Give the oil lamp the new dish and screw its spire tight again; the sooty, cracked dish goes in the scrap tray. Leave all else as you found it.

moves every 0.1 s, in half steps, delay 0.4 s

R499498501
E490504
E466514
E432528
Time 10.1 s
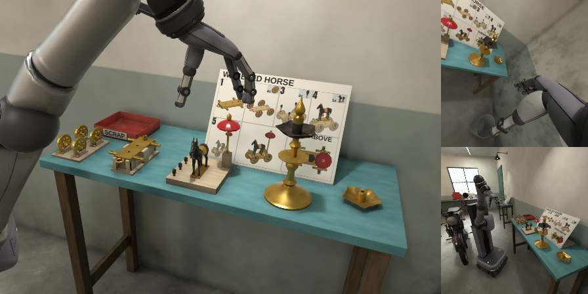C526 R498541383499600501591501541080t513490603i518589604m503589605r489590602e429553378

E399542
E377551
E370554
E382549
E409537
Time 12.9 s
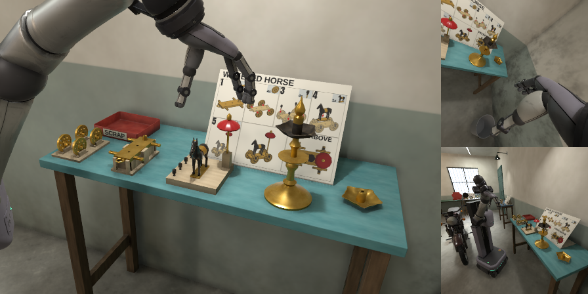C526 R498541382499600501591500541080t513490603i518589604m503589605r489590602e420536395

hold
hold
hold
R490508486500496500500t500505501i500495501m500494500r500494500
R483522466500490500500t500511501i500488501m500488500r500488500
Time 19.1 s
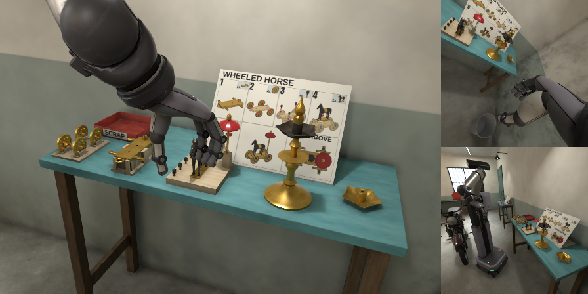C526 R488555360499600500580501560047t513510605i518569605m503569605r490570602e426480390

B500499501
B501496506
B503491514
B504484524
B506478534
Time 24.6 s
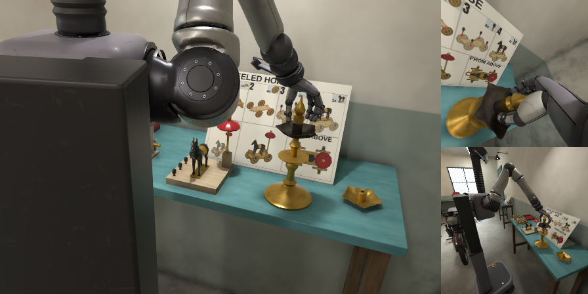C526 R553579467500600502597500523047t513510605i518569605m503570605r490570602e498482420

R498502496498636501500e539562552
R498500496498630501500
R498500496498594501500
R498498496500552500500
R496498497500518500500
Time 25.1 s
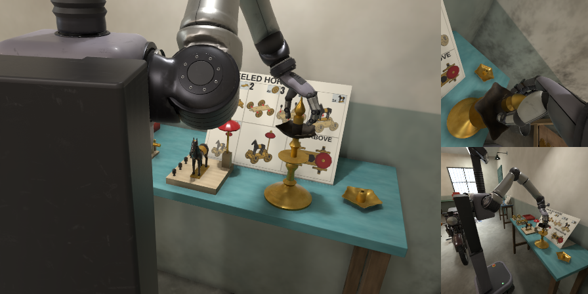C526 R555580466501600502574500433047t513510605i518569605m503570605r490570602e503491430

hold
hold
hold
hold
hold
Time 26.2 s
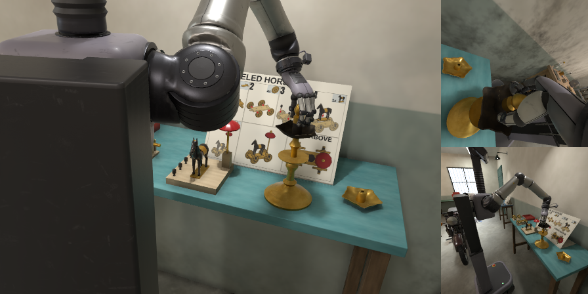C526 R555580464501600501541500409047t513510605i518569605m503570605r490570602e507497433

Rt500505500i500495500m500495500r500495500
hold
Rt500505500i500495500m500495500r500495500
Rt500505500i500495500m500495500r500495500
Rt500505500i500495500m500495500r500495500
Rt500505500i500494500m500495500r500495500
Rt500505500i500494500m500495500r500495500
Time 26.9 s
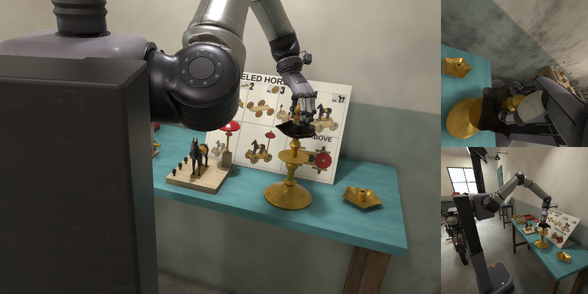C526 R556580464501600501541500409038t513514605i518564606m503565605r490565602e508497433

Rt500505500i500494500m500495500r500495500
Rt499501499i500494500m500495500r500495500
Ri500494500m500495500r500495500
Rm500495500r500495500
Ri500499500m500495500r500494500
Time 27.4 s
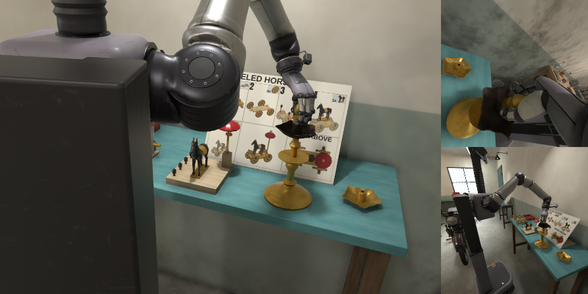C526 R555580464501600501541500409024t513520605i518556606m503557605r490557602e508497433

R497498499500494500500t500506499i500496498m500500499r500494500
R495498503500482500500t501515497i500492497m500499498
R495498503500468500500t502520495i499489496m500497498
R496498502500454500500t501518495m500495498
R496498500500442500500t500518495i499487496m500494498r500499500
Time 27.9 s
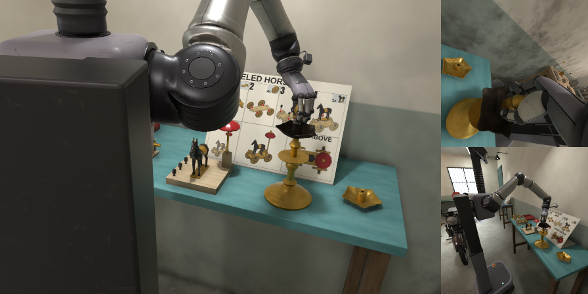C526 R556580464501600501541500409020t513519604i518552606m503552606r490549602e507497433

R496498500500434500500t500518494i500486495e481468476
R496498500500430500500
R496498500500426500500i499486495m501494498
R496498500500438500500
R495498498500460500500
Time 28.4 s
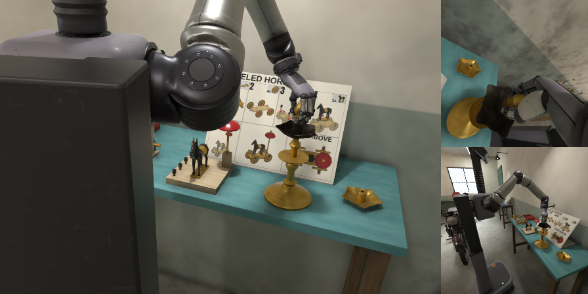C526 R555580465501600501567500426018t514522604i518552606m503553605r490546602e504493431

hold
hold
hold
hold
R496498497502452499500t499516495i499487496
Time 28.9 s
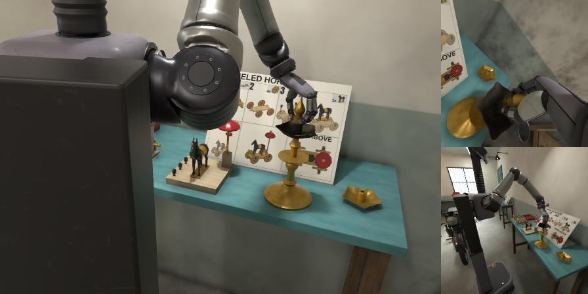C526 R555580466500600501589500455017t514522604i518552606m504553605r490546602e501488427

R495496498502406499500t499515496i499488496e486464462
R494496496500366500500m500494498
R494498496500354500500t499515496m500495498
R491500495498350501500t499515496
R490500494498348501500i500490497e444518518
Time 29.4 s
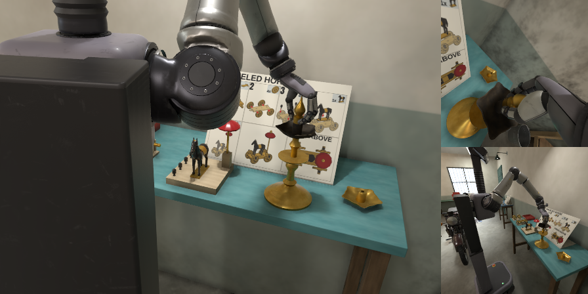C526 R554580467501600501597500474018t513522604i518552606m504553605r490546602e499486425

R491498491498348501500m500496499e482524527
R494498492498348501500t499514496e537516517
R496498491500348500500e581508507
R497498490500348500500t501512497m501493497
R498498492500348500500
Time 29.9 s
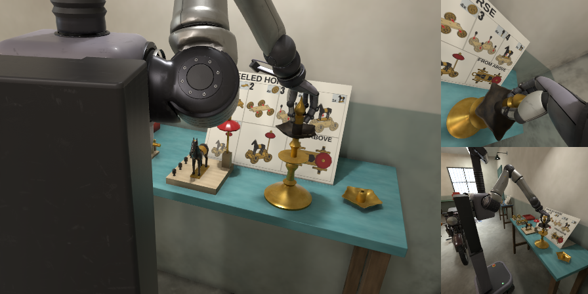C526 R551580467499600500571501570018t512523604i518552606m503554605r490546602e492484423

R500498491500348500500
R503498492500348500500
R503498492500348500500e572558529
R504498494500350500500
R504498496500350500500
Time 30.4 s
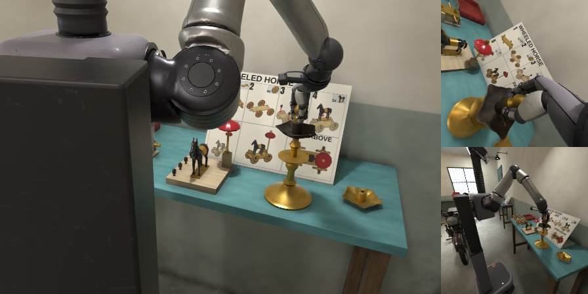C526 R550580464500600499473501596018t512522604i518552606m504554605r490546602e509487424

R505498497500350500500
R505498497500348500500
R504498500499348498500
R505498502499350498500t502513496m500494498
R504498503499350498500e452544544
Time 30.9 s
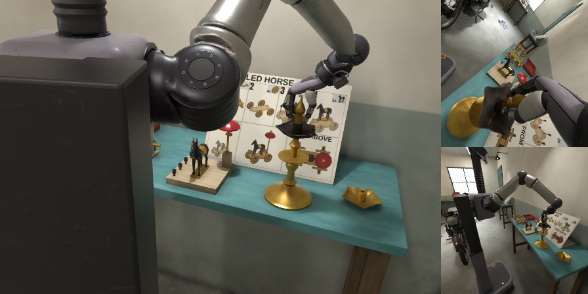C526 R551580462500600499403500523018t512522604i519552606m504554605r490546602e521499430

R502498504500358500500e421544548
R500498504500396500500
R497498504500440500500
hold
hold
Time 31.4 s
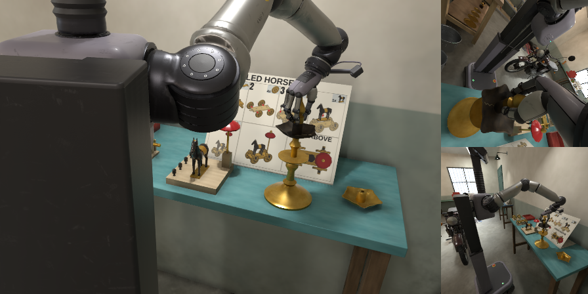C526 R554580462501600500431501427018t513522604i519552606m503554605r490546602e516509438

hold
hold
R499498503501502497500t500506499i499494498m500497499
R499498503502506499500t499500500i500499500m500499500
R498498501502512499500t500499500i500501500m500502500r500502500
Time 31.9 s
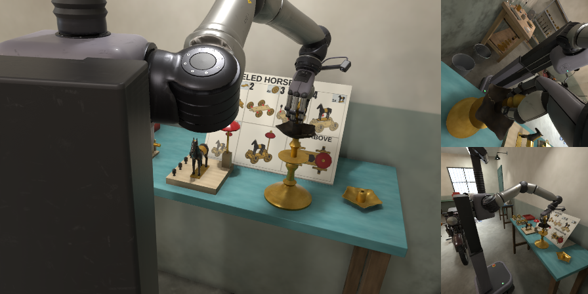C526 R555580462501600500453500412018t514522604i519552606m503553605r490546602e510512441

R498498501502526499500t500497500i500502500m500503500r500503500
R498498501502564499500t500496500i500503500m500504500r500505500
R496498500500606500500t500493500i500511499m500508500r500510500
R495498498500638500500t500496500i499511498r500514500
R496498496500652500500i499507499
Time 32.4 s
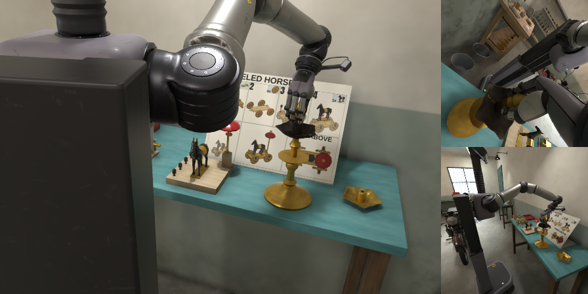C526 R555580462501600500448501415022t513520604i519554606m503556606r490548602e511512441

R496498496501656502500t499500500i499501500r500507500
R494496496501656502500
R495496498501656502500
R496496500500656500500i500499500
R496498500500658500500
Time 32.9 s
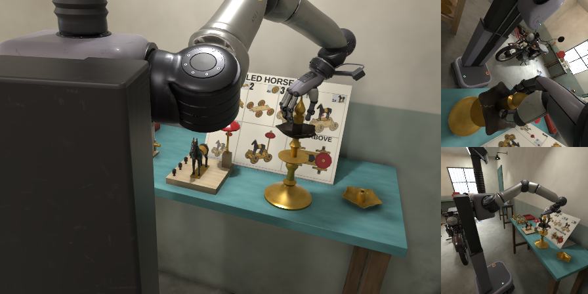C526 R553580462501600499401501485036t513515604i518565605m503564606r490563602e517508437

R496498500500658500500m500499499
R497496499500656500500
R497496499502656499500
R498496501502656499500e399466476
R498498501502656499500e427448451
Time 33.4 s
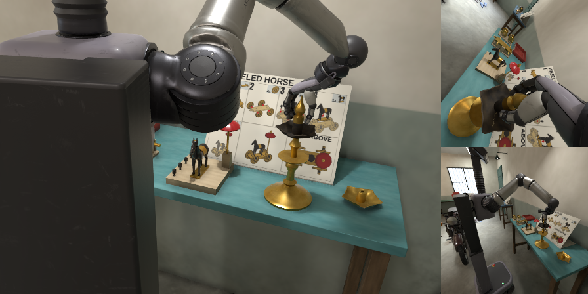C526 R550580463500600499442501582035t512515604i518563605m503563606r490564602e507497434

R499498498502654499500e465432433
R498498496500652500500
R499498498500650500500
R499496503500648500500
R498494505501650497500
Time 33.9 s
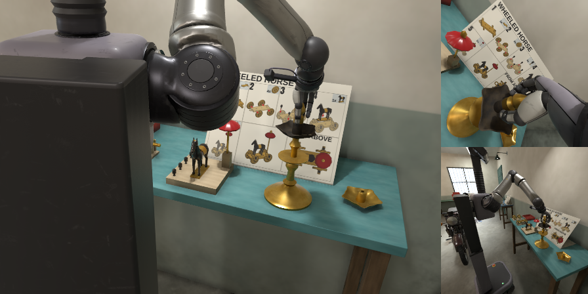C526 R551580466499600500547500588035t512515604i518563605m503563605r490564602e491488427

R496496502500652500500
R496498500498656501500
R493500499499656503500e534558559
R496500500499656503500
R496500497498652501500
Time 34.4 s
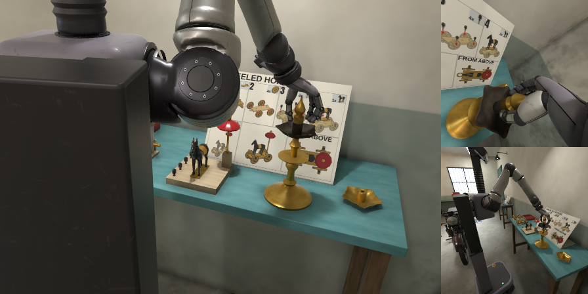C526 R554579467500600502600500502035t512515604i518563605m503563605r490564602e498483421

R498500496498616501500
R496500497498568501500
R496498497
hold
hold
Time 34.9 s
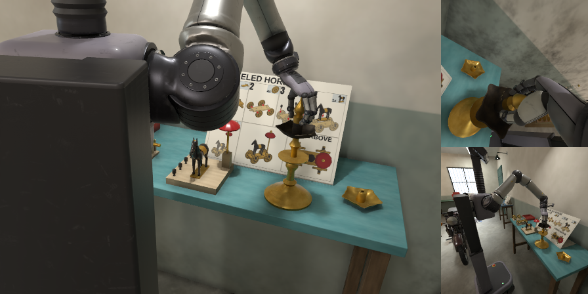C526 R555580465501600501551501414035t512515604i518563605m503563605r490564602e505495433

hold
Rt500505500i500495500m500496500r500495500
hold
Ri500495500m500496500r500495500
Rt500504500i500494500m500496500r500494500
Rt500504500i500494500m500496500r500494500
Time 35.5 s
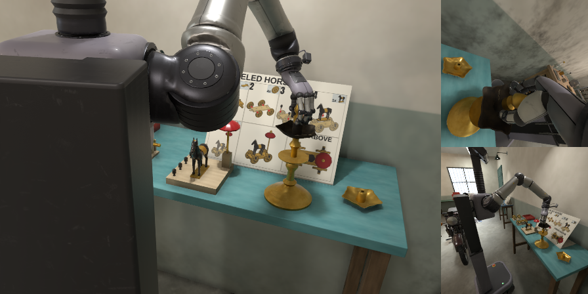C526 R555580465501600501540500408035t512515604i518563605m503563605r490564602e507497434

Rt500504500i500494500m500496500r500494500
Rt500499500i500499499m500496500r500494500
Ri500500499m500496500r500494500
Rt501506499i500495499m501500500r500497500
Rt501512497i500492498m500500499
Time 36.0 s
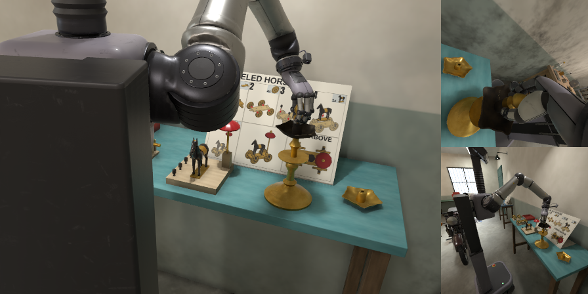C526 R555580465501600501541500409022t512521605i518555606m503556605r490554602e507497434

R497498499500498500500i499491498m500498498
R497498499500494500500i499492498m500497499e504496496
R497498499500472500500m500496499e495484489
R496498500500428500500
R496498500500384500500t501510498i500491498
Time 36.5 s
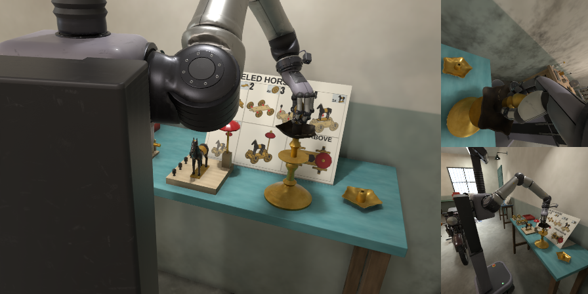C526 R555580465501600501541500409019t513522604i518554605m503555605r490548603e507497434

R493496499500356500500e456434446
R493496499500344500500t500512497i499491497
R495496498500342500500t500513497i499491497e471442436
R494496496500342500500t500514496i499490497
R494498496500342500500
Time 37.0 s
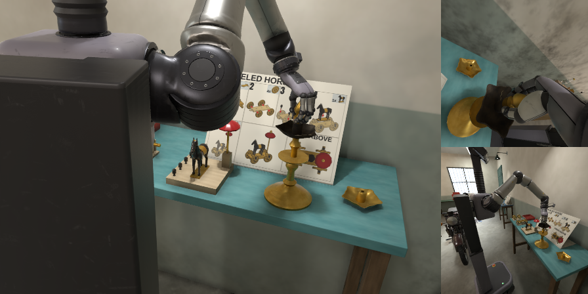C526 R555580466500600501574500433018t513523604i518553606m503554605r490548603e502490429

R493498495500342500500
R493498495500342500500e467516523
R493496495500342500500e516516523
R496496496500342500500e566514516
R497494495500342500500
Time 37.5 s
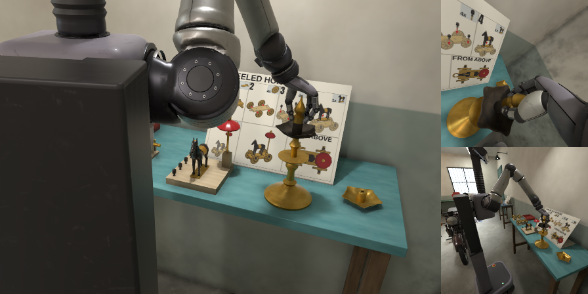C526 R552580467500600501593500536018t513523604i518553606m503554605r490549603e494482420

R497496495500342500500
R497496495500342500500
R497496495500342500500
R500496496500342500500
R500496496500344500500
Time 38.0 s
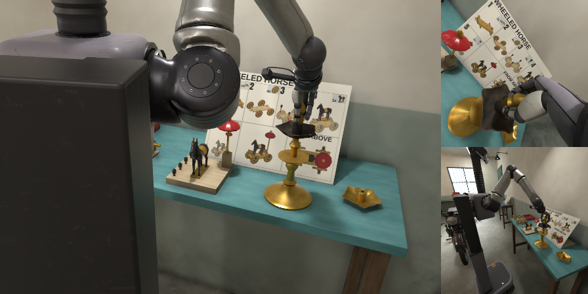C526 R550579465499600499509501600018t513524604i518554606m503555605r490549603e505486423

R501496497498344501500
R501496497498344501500
R502496499498342501500
R500496500500342500500t499513496i499490496e502556537
R500496500500342500500e476550541
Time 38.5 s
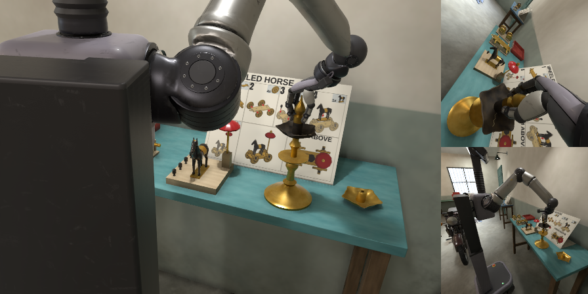C526 R551579462501600499415501552018t513523604i518553606m503555605r490549603e520496428

R501496502500344500500e434550552
R499496503500362500500e411548555
R496496502497406499500
hold
R497496499500484500500
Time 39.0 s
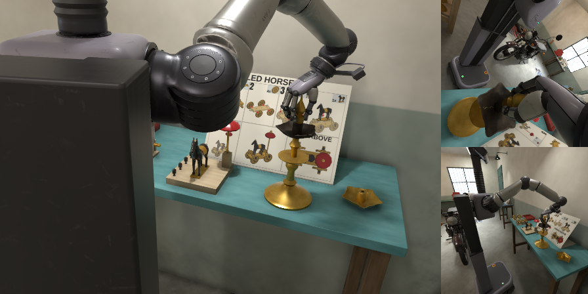C526 R554579462501600500415501447018t512523604i518553605m503555605r490549603e519507436

hold
hold
R497496499502502499500t500510497i499491497
R497496499502504499500t500504499i500496499m500498499
R497496499502512499500t500499500i500501500m500501500
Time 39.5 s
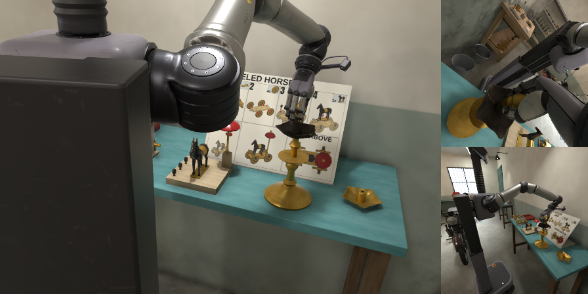C526 R555579463501600499453500412018t512523604i518553605m503555605r490549603e510511441

R497496499500524500500t500498500i500502500m500502500r500502500
R496496497500564500500t500497500i500503500m500503500r500504500
R496498496500606500500t500496500i500503500m500504500r500505500
R496498496500638500500t500494500i500508500m500506500r500511500
R496498497500652500500t500496500r500511500
R495498498501656502500i500504500m501503500r500509500
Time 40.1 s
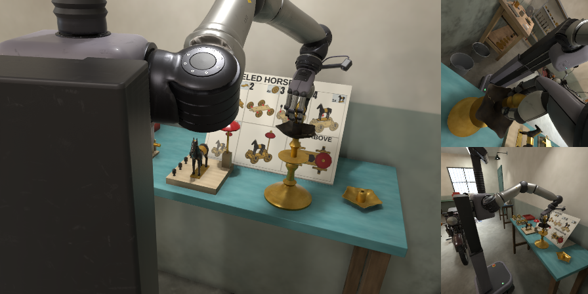C526 R555579463501600500446501416022t512521604i518556606m503557605r490550603e512511441

R495496498501656502500
R493496499501656502500
R495496498500656500500e459440476
R496498500500658500500
R496498500500658500500
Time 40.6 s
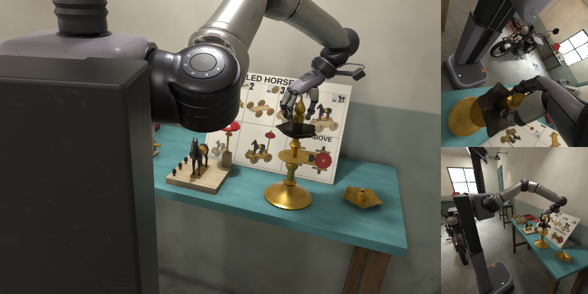C526 R552579462501600499400501496035t512516604i518563606m503563605r490563603e516505436

R497498499500656500500
R497496499500656500500
R498496501502656499500e394472479
R500496500502656499500e420454455
R499498498502648499500e462438436
